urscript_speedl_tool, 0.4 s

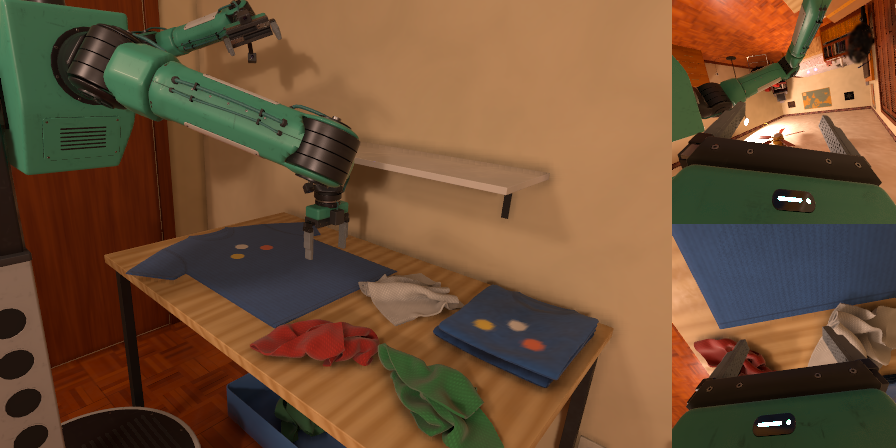R -8 429 1084, 0 100 0, 70 0 72, 110. L -202 -68 1188, 31 35 -89, 92 -36 18, 110. Base. Camera 584, 1 32 95, 100 -4 0

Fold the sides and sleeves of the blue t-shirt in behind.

speedl(in_tool([0.000, 0.000, 0.000, 0.00, 0.00, 0.00]), a=5) # right
rq_move(0) # right
speedl(in_tool([0.051, 0.119, -0.159, -1.03, -0.87, -1.35]), a=5) # left
rq_move(0) # left
set_base([0.000, 0.000, 0.000])
